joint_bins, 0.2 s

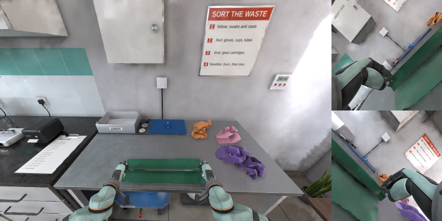R joints 19 45 -52 116 -17 -71 104, 471 -178 39, 63 1 -78, 78 0 63, 0, tips 10 39 101, 19 45 104, 4 49 105. L joints 7 45 -38 119 -19 -59 93, 459 222 41, 63 0 -78, -78 0 -63, 0, tips 14 -38 102, 19 -47 105, 4 -46 105. Torso joints 334. Base. Head 2 27. Camera 106 3 600, 87 2 -49, 3 -100 0

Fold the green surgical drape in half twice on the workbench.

126 127 128 128 125 127 130 0 128 128 128 128 128 128 128 128 128 126 127 128 127 123 129 130 0 128 128 128 128 128 128 128 128 128 128 128 128 128 128 128
